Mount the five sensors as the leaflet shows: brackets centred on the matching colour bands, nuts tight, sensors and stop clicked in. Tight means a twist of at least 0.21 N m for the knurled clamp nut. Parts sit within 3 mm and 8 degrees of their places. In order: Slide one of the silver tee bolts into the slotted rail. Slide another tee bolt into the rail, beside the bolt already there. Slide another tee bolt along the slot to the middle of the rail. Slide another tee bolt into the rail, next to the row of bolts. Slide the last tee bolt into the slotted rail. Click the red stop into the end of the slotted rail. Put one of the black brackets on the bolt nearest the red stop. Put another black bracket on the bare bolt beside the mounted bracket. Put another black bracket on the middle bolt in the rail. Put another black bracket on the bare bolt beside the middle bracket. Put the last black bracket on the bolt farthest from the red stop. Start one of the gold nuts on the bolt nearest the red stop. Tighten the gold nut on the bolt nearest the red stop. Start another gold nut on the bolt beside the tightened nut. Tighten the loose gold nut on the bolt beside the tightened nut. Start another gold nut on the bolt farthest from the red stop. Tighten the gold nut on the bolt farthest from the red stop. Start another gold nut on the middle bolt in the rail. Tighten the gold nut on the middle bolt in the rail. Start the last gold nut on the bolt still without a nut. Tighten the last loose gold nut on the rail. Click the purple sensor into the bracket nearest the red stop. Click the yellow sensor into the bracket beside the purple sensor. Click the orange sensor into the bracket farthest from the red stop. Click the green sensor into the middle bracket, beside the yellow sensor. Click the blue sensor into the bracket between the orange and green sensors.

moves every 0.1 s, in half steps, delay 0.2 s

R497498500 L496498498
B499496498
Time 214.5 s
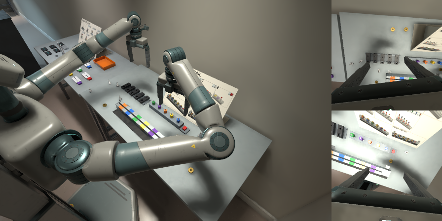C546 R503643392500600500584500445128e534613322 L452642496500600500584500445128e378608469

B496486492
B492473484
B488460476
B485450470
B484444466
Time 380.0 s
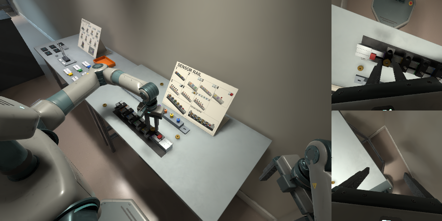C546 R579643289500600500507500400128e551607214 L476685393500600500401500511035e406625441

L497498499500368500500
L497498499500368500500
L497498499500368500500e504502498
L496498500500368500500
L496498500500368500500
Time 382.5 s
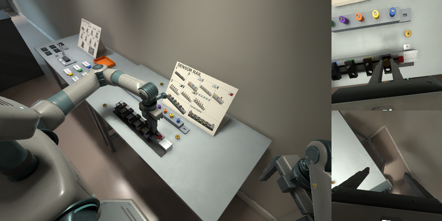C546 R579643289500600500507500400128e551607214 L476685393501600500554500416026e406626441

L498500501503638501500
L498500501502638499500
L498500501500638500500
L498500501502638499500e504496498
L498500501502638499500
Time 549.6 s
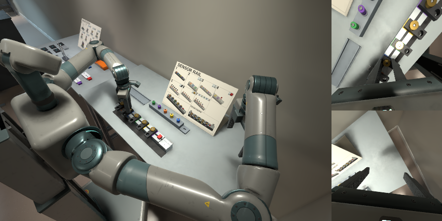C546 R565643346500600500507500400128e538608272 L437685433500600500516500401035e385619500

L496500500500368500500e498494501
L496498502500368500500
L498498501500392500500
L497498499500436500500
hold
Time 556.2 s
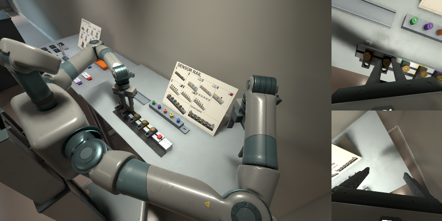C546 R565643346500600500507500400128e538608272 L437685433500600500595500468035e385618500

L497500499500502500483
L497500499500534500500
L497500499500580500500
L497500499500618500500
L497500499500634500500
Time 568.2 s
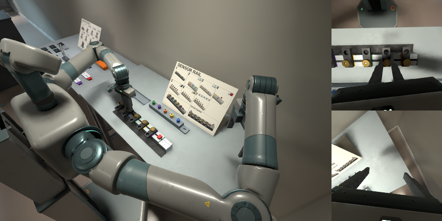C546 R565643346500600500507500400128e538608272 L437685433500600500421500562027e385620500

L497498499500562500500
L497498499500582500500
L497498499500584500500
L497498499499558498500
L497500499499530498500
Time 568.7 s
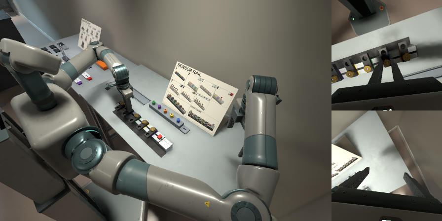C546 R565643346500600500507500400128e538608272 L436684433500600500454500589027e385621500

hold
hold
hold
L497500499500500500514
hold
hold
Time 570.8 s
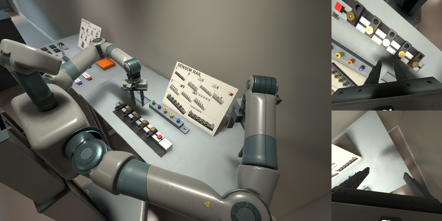C546 R565643346500600500507500400128e538608272 L455678438499600500401499485040e394614497

L545498512501396497500
L545498512501396497500
L545500512500394500500
L545500512500394500500
L545500512500394500500e527496487
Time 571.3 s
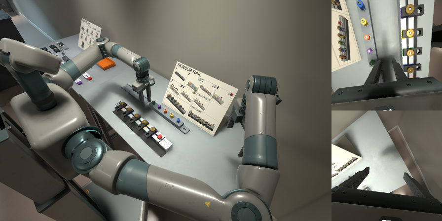C546 R565643346500600500507500400128e538608272 L466678441500600500444500417040e400612494

L545500512501394497500e528490484
L545500512501394497500
L545500512499396498500
L545498512499398498500
L541502512500406500500
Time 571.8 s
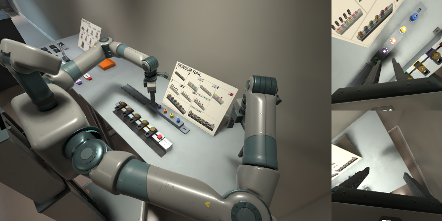C546 R565643346500600500507500400128e538608272 L477679443500600500523500403040e406611491

L534506511502420499500
L520510506502448499500
L508512503501474497500
hold
L497504499499498498500
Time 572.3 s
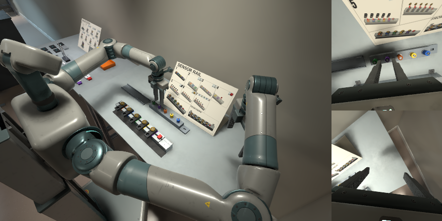C546 R566643346500600500507500400128e538608272 L484681445500600500570501429040e411612489

hold
hold
hold
L496510497
L494524496e505510497
L494542496
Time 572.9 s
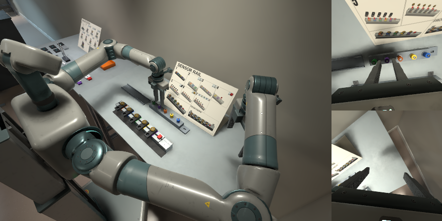C546 R565643346500600500507500400128e538608272 L484682445500600500571500429040e411613489

L496550495500500500500
L496542497
L497528499
hold
hold
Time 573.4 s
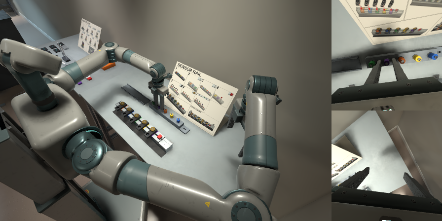C546 R566643346500600500507500400128e538608272 L484691444500600500571500429040e411618489

L496498500
L496498500500500500460
hold
hold
hold
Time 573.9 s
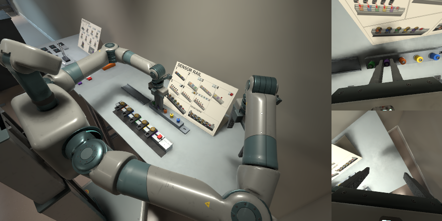C546 R565643346500600500507500400128e538608272 L483692444500600500571500429020e411618489

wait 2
L497478499
L497454499
L498420496
L493400486
L484406448e518440482
L473430405
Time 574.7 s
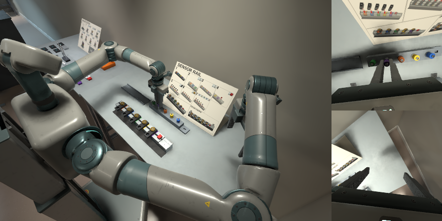C546 R565643346500600500507500400128e538608272 L483683444500600500571500429020e411612489

L465456370
L461472357
L461480352
L461480352
L460480351
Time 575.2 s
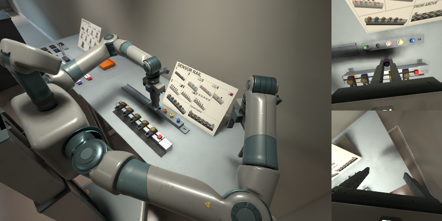C546 R565643346500600500507500400128e538608272 L477670420500600501571500429020e421603480

L460486355e572476424
L468510385e560494436
L477536423e545516454
L486544460e526530479
L493532486e512522492
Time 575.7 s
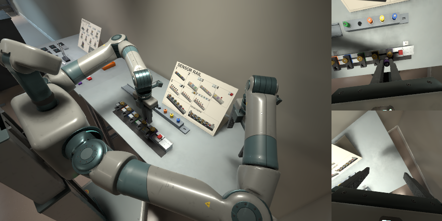C546 R565643346500600500507500400128e538608272 L470669390500600501571501429020e435599466

L496516497
hold
L497500499
hold
hold
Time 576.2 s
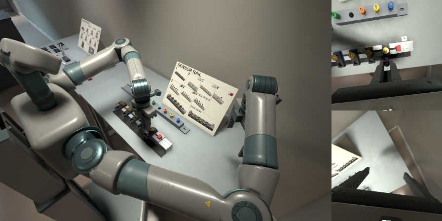C546 R565643346500600500507500400128e538608272 L469674387500600500571500429020e437602465

hold
hold
L497500499
L497506499
L498510501
L498512501
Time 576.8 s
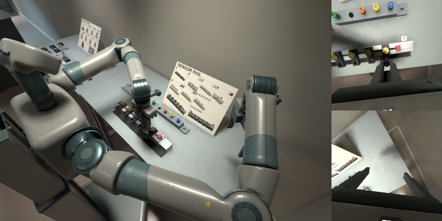C546 R565643346500600500507500400128e538608272 L469675387500600500571500429020e437602465

L498512501
L497512499
L497512499
L497512499
L498512501
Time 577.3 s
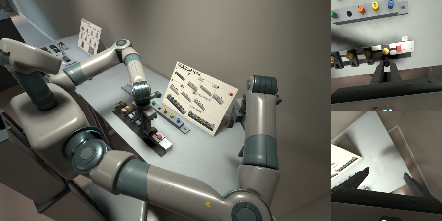C546 R565643346500600500507500400128e538608272 L469678387500600500571500429020e437604465

L496512502
L496512502
L496512502
L497512499
L497512499
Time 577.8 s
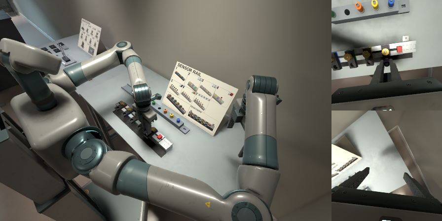C546 R565643346500600500507500400128e538608272 L469681387500600500571500429020e437606465

L497512499
L498512501
L498512501
L498512501
L498512501
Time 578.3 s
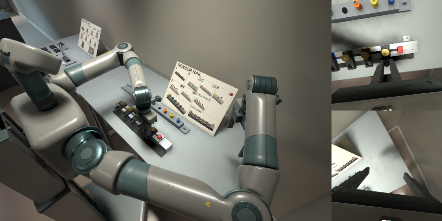C546 R565643346500600500507500400128e538608272 L469684387500600500571500429020e438609465

L498498501
hold
hold
hold
hold
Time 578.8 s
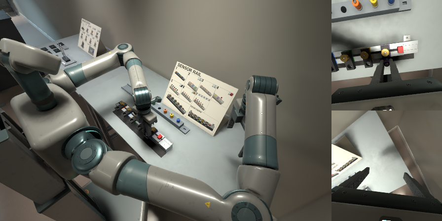C546 R565643346500600500507500400128e538608272 L469685387500600500571500429020e438609465

hold
L498496501
L498494501
hold
hold
L497498499
hold
hold
hold
L497498499500500500518
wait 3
L496492502
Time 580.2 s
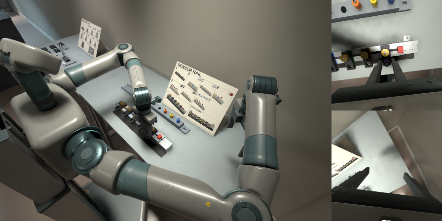C546 R565643346500600500507500400128e538608272 L469685386500600500571500429038e438609465

L497474504
L505454511
L521438525
L542442551500500500505
L565466576
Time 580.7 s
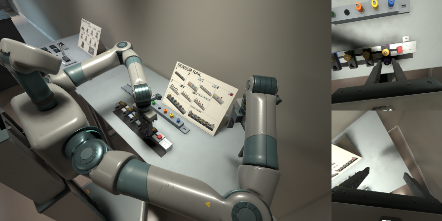C546 R565643346500600500507500400128e538608272 L471678388500600500571500429038e436605466

L580494595
L589510604500500500497
L591516608
L590516606
L585516599e501518502
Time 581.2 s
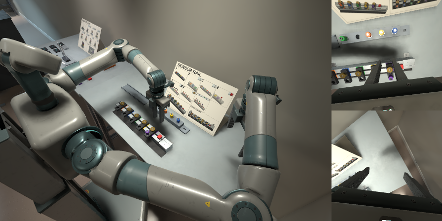C546 R566643346500600500507500400128e538608272 L489675408499600499570500429040e431606471

L572516581503500496500e508514494
L552518559e506514495
L528518531e506512495
L510514511
hold
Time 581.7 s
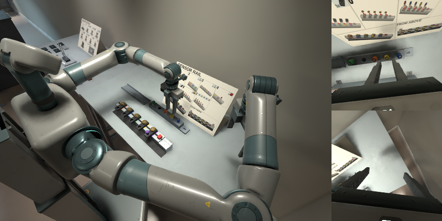C546 R566643346500600500507500400128e538608272 L503680425499600500571500429040e432610471

hold
hold
hold
hold
L496512497
L494526496
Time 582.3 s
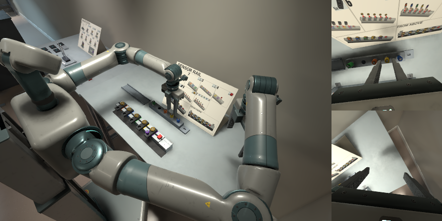C546 R565643346500600500507500400128e538608272 L504681425500600500570500429040e432610471

L493544494
L494552496
L495544498
L496528500
L496512500
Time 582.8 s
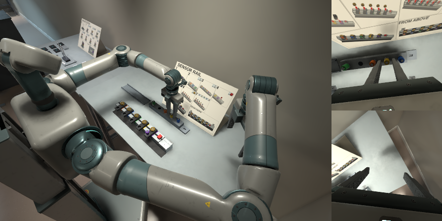C546 R565643346500600500507500400128e538608272 L503690425500600500570500429040e432616471

hold
hold
L498498501500500500460
hold
hold
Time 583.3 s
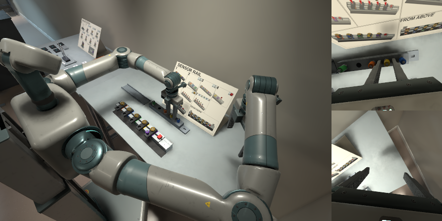C546 R565643346500600500507500400128e538608272 L503692425500600500570500429037e432617472

L497498499
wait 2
L497480499
L497460499
L496426500
L488406494e498444496
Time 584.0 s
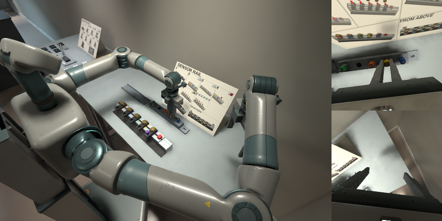C546 R566643346500600500507500400128e538608272 L503689425500600500570500429020e432615472

L459406479e487442506
L424424461e476448516
L393450447
L377466441
L370478435
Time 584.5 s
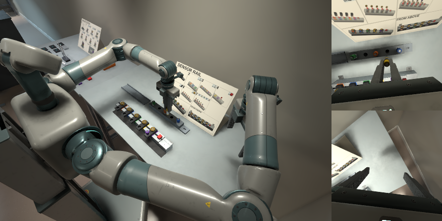C546 R565643346500600500507500400128e538608272 L493671419501600501570500429020e428603474

L370480435
L371482433
L374488436
L402514451
L434538467
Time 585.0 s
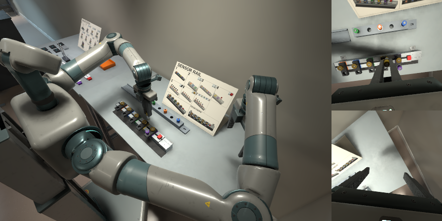C546 R565643346500600500507500400128e538608272 L464667404501600501570500429020e423598478

L465544483
L486532493
hold
hold
hold
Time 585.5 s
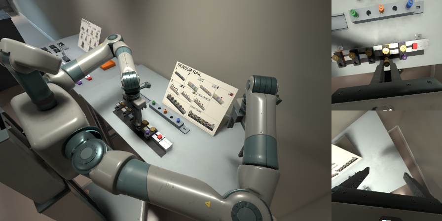C546 R566643346500600500507500400128e538608272 L456674400500600500570500429020e424602478

hold
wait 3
L497502499
L497506499
L499510498
L500510500
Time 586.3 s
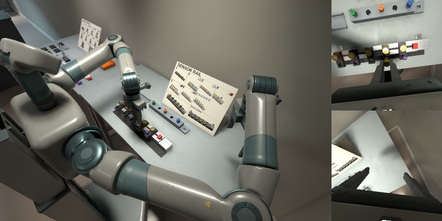C546 R565643346500600500507500400128e538608272 L456675400500600500570500429020e424603478

L498512501e499504503
L497512499
L496512500
L497512499
L498512501
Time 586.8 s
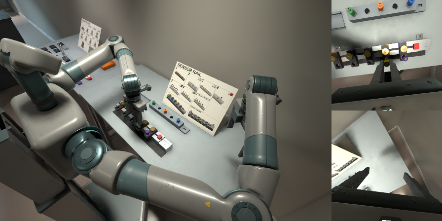C546 R565643346500600500507500400128e538608272 L456678400500600500570500429020e424604478

L498512501
L497512499
L496512500
L497512499
L498512501
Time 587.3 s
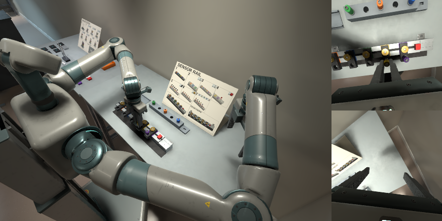C546 R565643346500600500507500400128e538608272 L456681400500600500571500429020e425606478

L498512501
L497512499
L497512499
L497512499
L498512501
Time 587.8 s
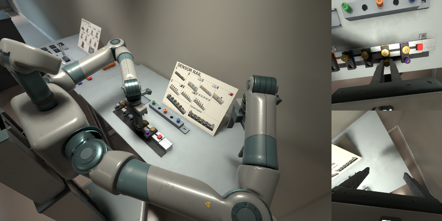C546 R565643346500600500507500400128e538608272 L456684400500600500570500429020e425608478

L497498499
hold
hold
hold
hold
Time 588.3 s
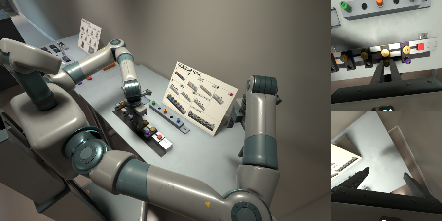C546 R565643346500600500507500400128e538608272 L456685400500600500570500429020e425609478

hold
L498496501
L498494501
hold
hold
L497498499
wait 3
R486504513500496500460 L497498499500500500518
R472510529500492500460 L497494499
R449520560500486500460 L496476502
R428530583500482500460 L494454510
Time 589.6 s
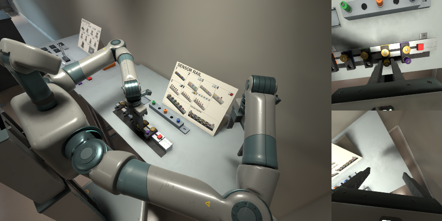C546 R564644348500600500509500400090e539608273 L456684400500600500570500429038e425609478

R415536600500478500460 L477444540
R409540607500476500487e523500576 L456446576
R408540610500474500500e522502585 L438460611
R406540611500474500500 L428474629
R406540611501474502500 L423484636500500500500
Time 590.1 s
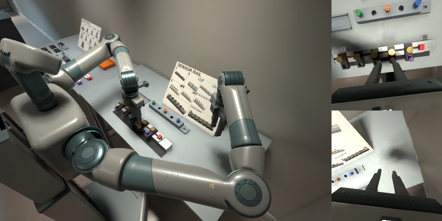C546 R547653369500600500526500403040e543608288 L451674411500600500570500429038e412602487

R406542611503474501500 L423488636
R408544610503474501500 L424488638
R406544611503476501500e503514623 L425488637
R408542610500476500500e496512628 L426486639
R408540610500476500500e489514631 L426486639
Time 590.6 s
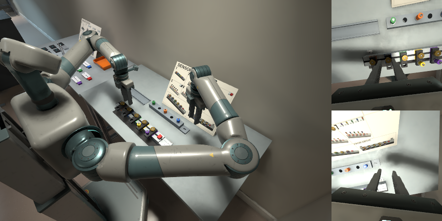C546 R526663394500600500545500410040e546611314 L434671442500600499570499429038e373605502

R406542609500474500500e481516633 L426486639
R406542609503474501500 L426486637
R407542608503474501500 L425486635e365514486
R411540606503474501500 L425486635
R424538591502478499500 L426488637
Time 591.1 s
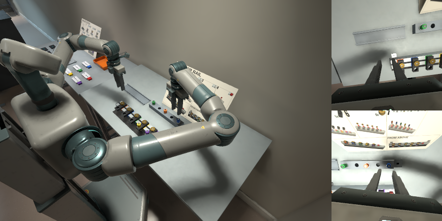C546 R505673420500600499561500421040e542615344 L418668474500600499570499429038e338609503

R441538572502482499500 L427490636
R467530542 L429488635
R487522515 L430486633
L438486622
L446488605e475498490
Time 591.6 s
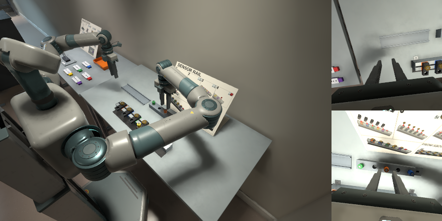C546 R493680435501600499570499429040e535619361 L401666505500600499570499429038e317612497

L465492572
R499498498 L480494543
hold
L500496504
hold
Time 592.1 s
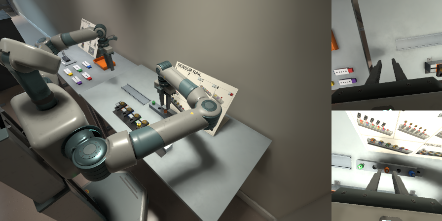C546 R493681435500600500570500429040e535619360 L393665521500600499570499429038e313612496

hold
hold
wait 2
L504496494
hold
hold
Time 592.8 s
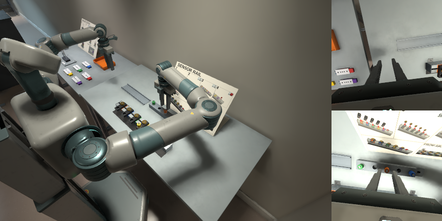C546 R493681435500600500570500429040e535619360 L393665521500600500570500429038e313612496

hold
R500512496
R500526496
R499544494
R500550496
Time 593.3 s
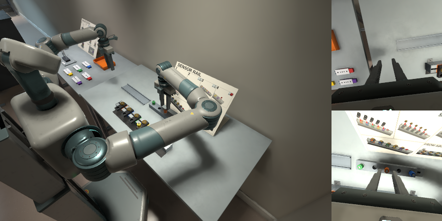C546 R493683434500600500570500429040e535621360 L393665520500600500570500429038e313612496

R500544496
R498528496
hold
hold
hold
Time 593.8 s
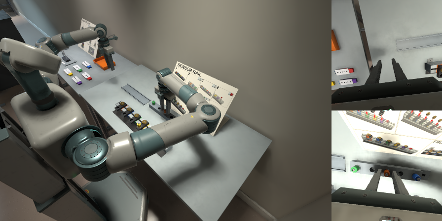C546 R493691434500600500570500429040e535626360 L394665520500600500570500429038e313612496

R501500497501500502460
hold
hold
hold
hold
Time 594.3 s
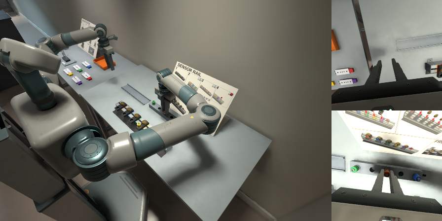C546 R493692434500600500570500429020e535626360 L393665520500600500570500429038e313612496

hold
R501478497
R498452496
R494416496
R479396499
R439406502
R394434506
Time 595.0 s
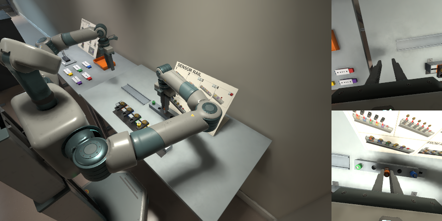C546 R492680434500600501570501429020e535619360 L394665520500600500570500429038e313612496

R361464506
R348478506
R343484506
R344486507e421476595
R344486507e414478594
